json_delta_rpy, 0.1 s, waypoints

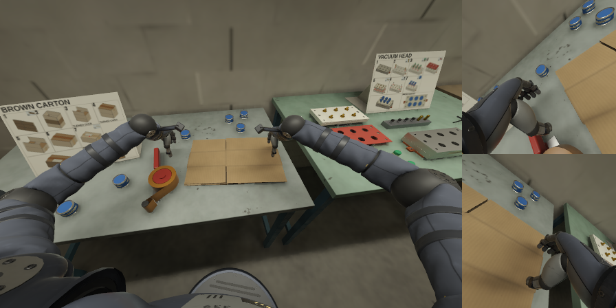R 656 -89 859, 0 0 -100, 99 12 0, 69, tips 15 5 124, 21 89 125, 4 90 125, -12 90 122, -27 89 109. L 575 349 869, 0 0 -100, -97 -26 0, 69, tips 15 -5 124, 21 -89 125, 4 -89 125, -12 -90 122, -27 -91 108. Base. Head 9 47. Camera 129 13 1356, 67 11 -73, 16 -99 0

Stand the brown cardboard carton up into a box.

{"right": {"position": {"x": 11.3, "y": -62.0, "z": 7.5}, "rotation": {"roll": 4.6, "pitch": 1.3, "yaw": -0.7}, "thumb": {"thumb_x": 0.1, "thumb_y": -0.5, "thumb_z": 0.0}, "index": {"index_x": -0.7, "index_y": 0.6, "index_z": 0.0}, "middle": {"middle_x": 0.0, "middle_y": -0.7, "middle_z": -0.2}, "ring": {"ring_x": 0.0, "ring_y": -0.3, "ring_z": 0.1}, "little": {"little_x": 0.0, "little_y": 3.0, "little_z": -1.0}}, "left": {"position": {"x": 4.8, "y": -27.8, "z": -0.1}, "rotation": {"roll": 0.0, "pitch": 0.0, "yaw": 0.1}, "thumb": {"thumb_x": 0.1, "thumb_y": 0.3, "thumb_z": 0.0}, "index": {"index_x": 0.0, "index_y": -0.1, "index_z": 0.0}, "middle": {"middle_x": 0.0, "middle_y": -0.2, "middle_z": 0.0}, "ring": {"ring_x": 0.0, "ring_y": 0.2, "ring_z": 0.0}, "little": {"little_x": -0.4, "little_y": -0.7, "little_z": -0.2}}, "head": {"pan": -0.5, "tilt": -0.1}}
